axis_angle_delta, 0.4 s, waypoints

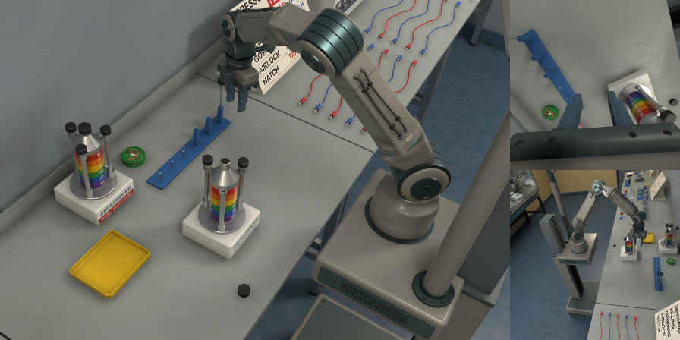R 549 -36 285, -1 0 -100, -93 37 1, 38. Base. Camera -51 996 1249, 32 -63 -71, -85 -52 8

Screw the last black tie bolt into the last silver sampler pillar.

position: 4.2 -4.8 -1.0; rotation: 0.01 -0.01 1.00 26.1; gripper: 4.2
base: 0.0 0.0 0.0
